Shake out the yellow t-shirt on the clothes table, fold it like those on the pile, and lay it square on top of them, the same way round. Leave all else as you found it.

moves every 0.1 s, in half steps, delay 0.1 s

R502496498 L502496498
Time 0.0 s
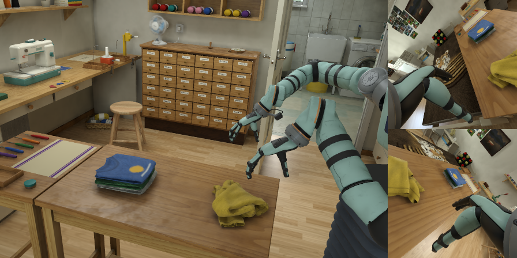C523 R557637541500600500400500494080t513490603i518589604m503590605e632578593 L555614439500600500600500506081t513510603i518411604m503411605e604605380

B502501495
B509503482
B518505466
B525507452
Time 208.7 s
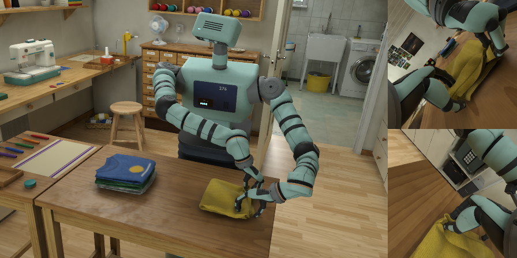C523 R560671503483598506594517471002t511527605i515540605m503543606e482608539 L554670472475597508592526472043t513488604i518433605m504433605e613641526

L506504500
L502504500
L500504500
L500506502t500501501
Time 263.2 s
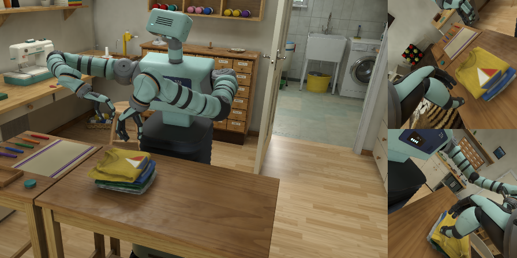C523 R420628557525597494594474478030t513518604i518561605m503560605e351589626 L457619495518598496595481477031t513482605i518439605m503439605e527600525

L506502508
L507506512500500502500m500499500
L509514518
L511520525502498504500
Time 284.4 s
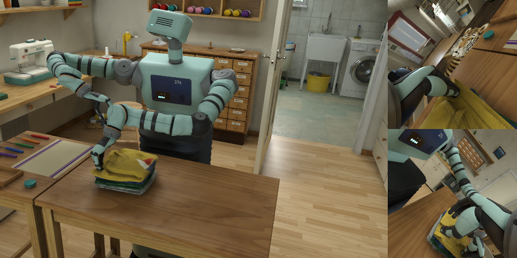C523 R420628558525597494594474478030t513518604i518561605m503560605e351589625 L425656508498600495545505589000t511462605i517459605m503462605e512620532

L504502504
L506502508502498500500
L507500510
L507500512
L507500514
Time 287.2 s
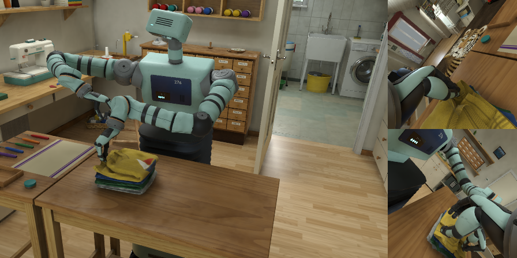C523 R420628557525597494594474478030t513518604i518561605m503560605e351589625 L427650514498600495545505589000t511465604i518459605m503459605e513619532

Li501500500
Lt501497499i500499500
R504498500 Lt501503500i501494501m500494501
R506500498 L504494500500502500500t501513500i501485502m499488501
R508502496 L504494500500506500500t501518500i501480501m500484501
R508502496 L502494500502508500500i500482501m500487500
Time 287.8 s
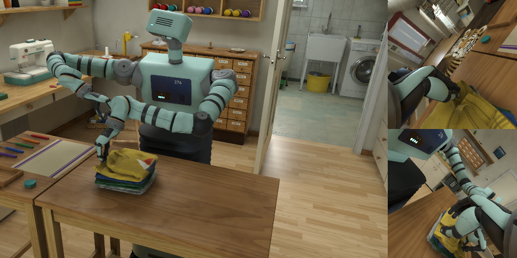C523 R421628557525597494594474478030t513518604i518561605m503560605e351590624 L427650514498600495547505588007t512471605i519453607m503451606e513619531

R508502494500500502500 L502492500502508500500i499487499m501491500
R510504493 L504490502502508500500t500503500i499495499
R514506493 L504490502502510498500i499499499
R514506491500500502500 L504490500502514498500t501500500i499501499m500500499
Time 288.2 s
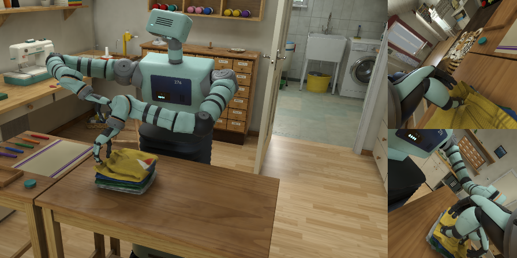C523 R423630555524597494594475478030t513518604i518561605m503560605e351592621 L427649514498600497552504585031t512483604i518438606m503439606e514618531

R515508489 L504490500502516498500
R517510489500500502500 L504490500502516498500
R519510487500500502500 L504488500502516498500
R519510485500500502500 L504488500502518498500
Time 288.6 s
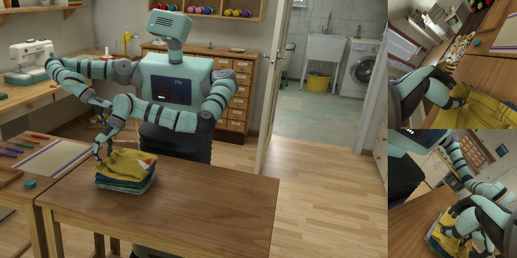C523 R426632552523597495595476478030t513518604i518561605m503560605e352596616 L427648514500600499562501578031t513483604i518439606m503440605e516617530

R517510485500500502500 L504490498504520498500
R517510487500500502500 L506490498504522498500
R517510489500500502500 L504490500502522498500
R517508489500500504500 L504490502502520498500
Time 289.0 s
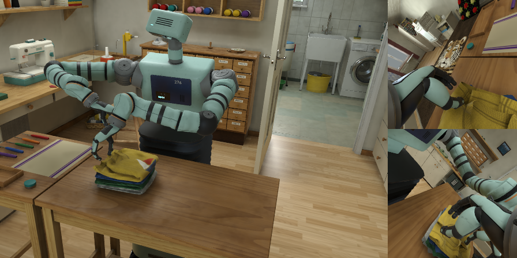C523 R429635549522597495595477479030t513518604i518561605m503560605e353599611 L428646513501600501574498567031t513483604i517439606m503440605e518617529

R515508489 L504492500504520496500
R513506489 L504494500504522496500
R512506491500500502500 L506494500502522498500
R512506493 L506496500500522498500
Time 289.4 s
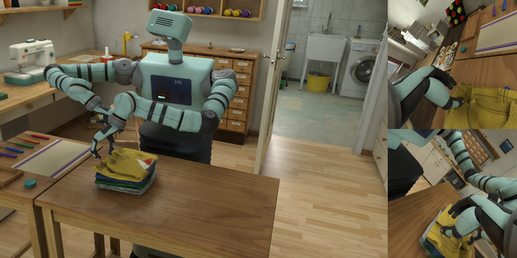C523 R432637546520598495595479479030t513518604i518561605m503560605e354601606 L428645513504600503584495554031t513483604i517439606m503440605e519616529

R512506493 L506496500500520498500
R510506493 L504496500500520496500
R510504493 L504496500500522496500
R510504493500502502500 L504496500500522498500
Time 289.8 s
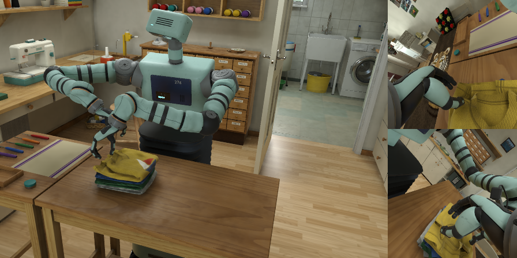C523 R434640544520598496596480479030t513518604i518561605m503560605e355603603 L429645513507600502591493540031t513483604i517439606m503440605e519616529

R512504493 L506496500502520498500
R512504495 L506496502502520496500
R510504495 L504496502500522496500
R508504494500500502500 L504496500500522498500
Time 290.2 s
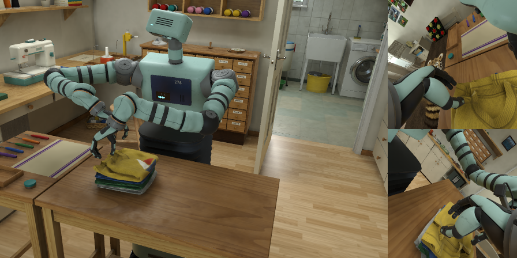C523 R436641542519598496596480478030t513518604i518561605m503560605e356604601 L429645512510599502596490524031t513483604i517439606m503440605e518616529

R508504494 L504496500500522498500
R510504495 L506496502500520498500
R508504494 L506496502500520496500
R508502496 L506498500500522496500
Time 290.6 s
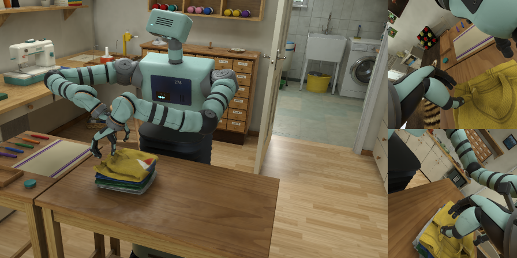C523 R437643541518598496596481478030t513518604i518561605m503560605e357605599 L430644512512599500599488508031t513483604i517439606m503440605e517615529

R508502496500500502500 L504496500500522498500
R506502496 L504496500500518498500
R506500498 L506496502500516498500
L506496502500516498500
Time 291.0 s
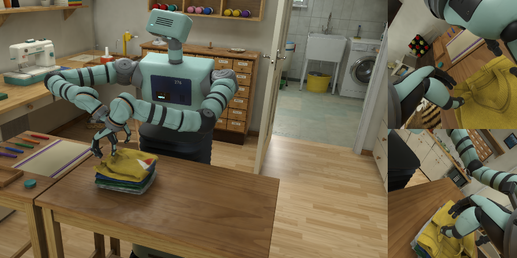C523 R438644539518598496596482478030t513518604i518561605m503560605e358606597 L431645512514599498599486493031t513483604i517439606m503440605e515615530

R504498500 L504496502500516498500
R504500498 L504496500500514498500
L504496500500512498500
R504498500500500502500 L504498500500510498500
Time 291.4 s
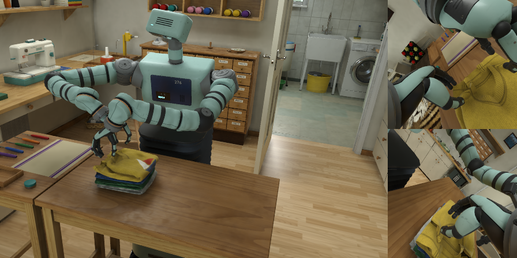C523 R438644539518598496596482478030t513518604i518561605m503560605e358606597 L431644512515599497597484482031t513483604i517439606m503440605e513614530

L504498502500508498500
L504496502500506500500
L504496502500504500500
hold
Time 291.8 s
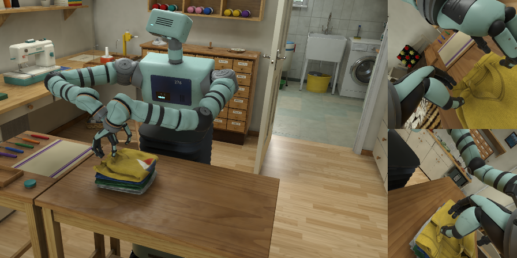C523 R439644539517598496596483478030t513518604i518561605m503560605e359606596 L431644512516599496596484476031t513483604i517439606m503440605e512613530

L504498502498502500500
hold
L502496502500500500500
hold
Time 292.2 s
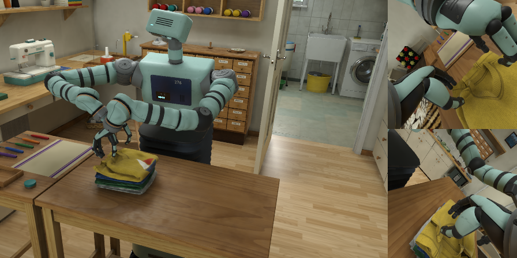C523 R439644539517598496596483478030t513518604i518561605m503560605e359606596 L431645512516599495595483475031t513483604i517439606m503440605e512613530

hold
R502512508 L506514504
R501526512 L506530506
R502530508502498504500 L506532506502500504500
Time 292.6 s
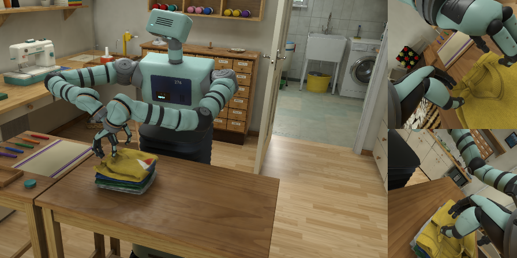C523 R438647540517598496596483478030t513518604i518561605m503560605e358607597 L432647512516599496595483475031t513483604i517439606m503440605e513616531

R504528504504498508500 L504528502502500506500
R504522500501500510500 L504526500502500508500
R502516500501500510500 L504520502501500510500
R504510502502500506500 L504510502502500508500
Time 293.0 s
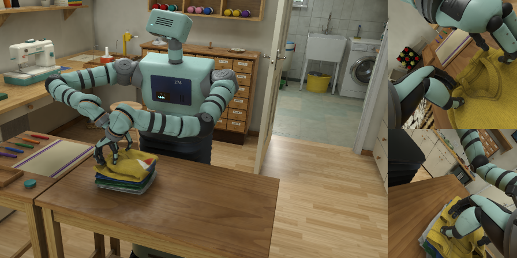C523 R438653540511599498597488478030t513518604i518561605m503560605e359609595 L432654512512599497596488475031t513483604i517439606m503440605e516622531

R504504502500500504500 L504504502502500504500
R502500502 L504500502
R502498502500500502500
hold
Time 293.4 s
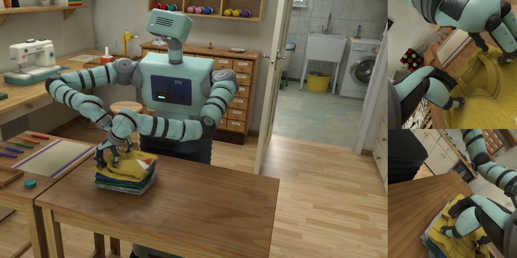C523 R438655540509600498597491478030t513518604i518561605m503560605e360609595 L432655512509600498596491475031t513483604i517439606m503440605e516623532

hold
R502498500500502502500t500505500i500496500m500495500 L502500500500502504500t500495500i500506500m500504500
R504500500502502504500 L502504500502502506500
R504500500502500504500t500505500i500496500m500495500 L504502500502500506500i500506500m500504500
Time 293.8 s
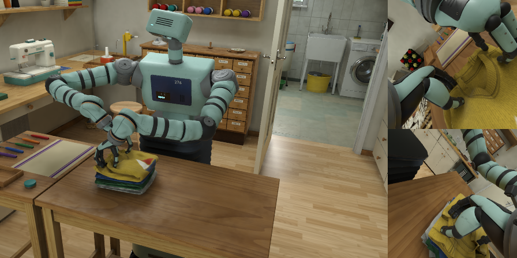C523 R438655540507600498597492478026t513520604i518559605m503558605e360608594 L432656512507600498596493474026t513481604i517442606m503442605e517624532

R504500500500500504500t500504500i500496500m500495500 Lt500496500i500506500m500504500
Rt500504500i500496500m500495500 L504500500500500502500t500496500i500506500m500504500
Ri500496500m500495500 Lt500495500i500507499m500504500
R504500500t500504500i500496500m500495500 L504498502t499495500i500507499m500505500
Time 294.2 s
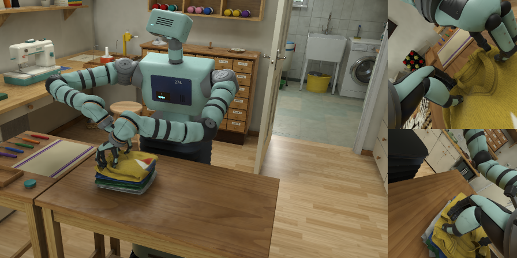C523 R439655540505600499597494478015t513525604i518554605m503552605e360608593 L432656512505600499596495474017t513477605i517449606m503446605e518625532

Rt500504500i500496500m500495500 Lt499494500i500506500
R504498500t499504500i500496500m500495500 L504500500t500494499i500505500m500505500
Rt499504500i500495500m500495500 Lt500493499i500505499m500505500
R504496502t500504500i500495500m500495500 L504498500t500493500i500506499m500505500
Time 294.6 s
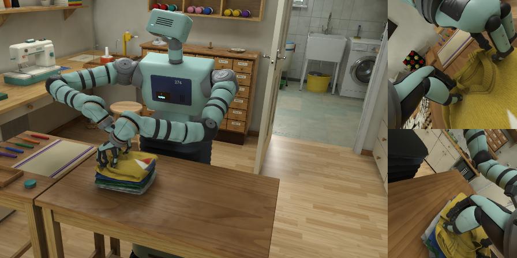C523 R439655540505600499597494478006t513529604i518549605m503546605e361608593 L432656512505600499596495474007t513473605i518456606m503451605e518625532

Rt500505500i500495500m500494500 L506498500m500505500
R504498500t500505500i500495500m500494500 Lt500493500i500504499m500505500
Rt500506499i500495499m500494499 L502500502t500491499m500506499
Rt500508500i500494499 L502500502t500496499m500507499
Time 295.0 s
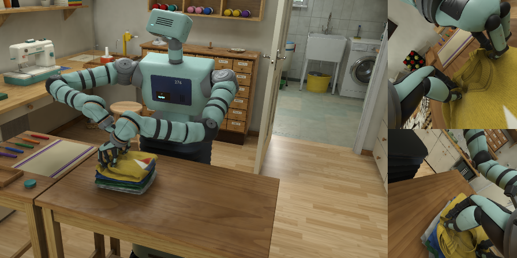C523 R440655540505600499597494478000t513531605i518545606m503542607e361608592 L433656512505600499596495474001t513470606i518458606m503455606e518625532

R502496502t500503499i500494498m501496498 Lt500491498m500503499
Lt500486495i499507497m501505497
Rt501510497i499496499m501495498 Lt501481494i498510496m501505497
Rt501516495i498495498m501494497 Lt501480493i498511495m501506496
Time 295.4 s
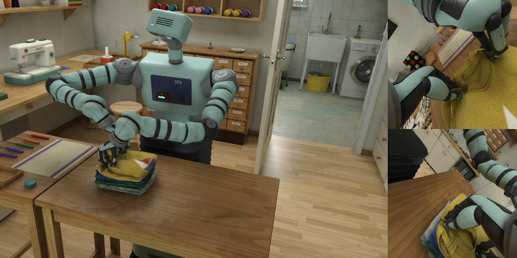C523 R440655540505600498597494478000t512530606i519541605m503541606e361608593 L433656512505600499596495474000t513470606i518458606m503456606e518625532

Rt502519494i498492497m501493497 L502498502
Rm500493496 Lm500506497
hold
hold
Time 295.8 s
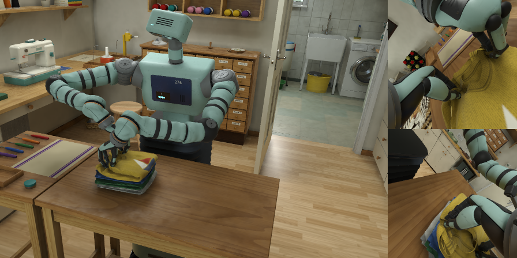C523 R440655540505600499597494478000t512532606i518542605m503541607e361608593 L433656512505600499596495474000t512469606i515457605m504457606e518625532

Rt502518494
hold
R500492500t502518494 L502494500500500498500
R498484500500500498500 L500486500498500496500
R496478500500500494500 L496480500498500494500
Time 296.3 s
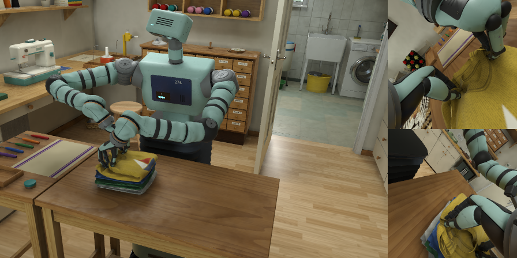C523 R439654540506600499597494478000t512533606i518542605m502540606e361608593 L433655512506600499596494474000t512469606i515457605m503457606e518623531

R494476502498500492500 L494476500498500494500
R496482502 L496480500498500496500
L500490502498500498500
L504496502
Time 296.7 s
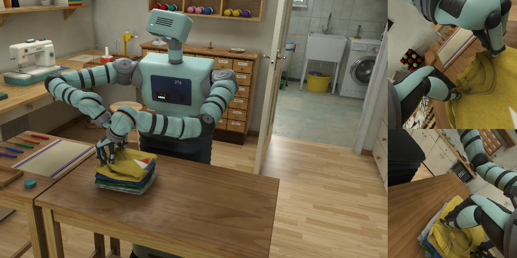C523 R438651540510600498597490478000t512533606i518542605m502540606e360607595 L431652511510599497596490474000t512469606i514457605m503457606e515620531

hold
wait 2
L502496502
hold
R500496500500500498500 L500494500500498498500
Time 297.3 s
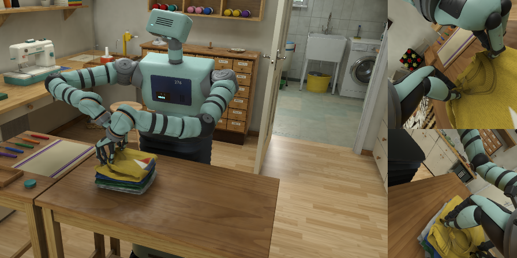C523 R438651540510600498597490478000t512533606i518542605m502540606e360607595 L432652511510599497596490474000t512469606i514457605m503457606e515620531

R494494500498500494500 L492490496498494496500
R488492501496500492500 L486490491498492494500
R484492499496500492500 L483492489498496492500
R484496499499500490500e493504516 L483494489496500492500
